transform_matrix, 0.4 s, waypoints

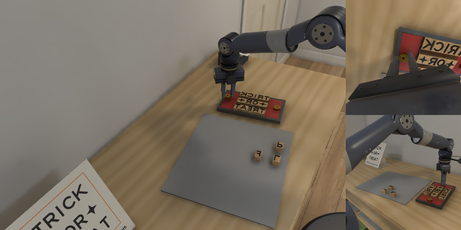R 709 35 844, 0 0 -100, -66 -75 0, 25. Camera 138 851 1553, 58 -52 -63, -71 -70 -7
matrix: 0.749 -0.663 -0.001 0.709 -0.663 -0.749 0.000 0.035 -0.001 0.001 -1.000 0.844; gripper: 0.025

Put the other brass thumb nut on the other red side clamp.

matrix: 0.749 -0.663 -0.001 0.709 -0.663 -0.749 0.000 0.034 -0.001 0.001 -1.000 0.838; gripper: 0.015
